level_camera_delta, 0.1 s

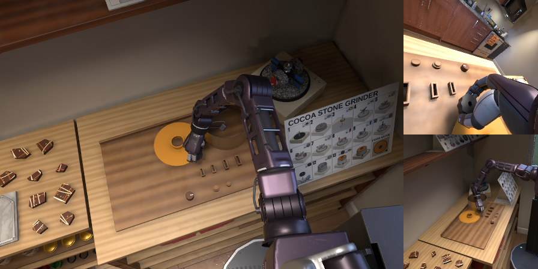R -93 1087 495, 0 100 0, -53 0 -85, 33, tips 12 15 104, 20 60 105, 5 61 105, -8 34 48, -18 34 44. Base. Camera 1156, -6 88 47, 100 7 0

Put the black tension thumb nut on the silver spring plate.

R499496504500503500485t501516497i499491498m500492498r499501499l500500500 B500500500
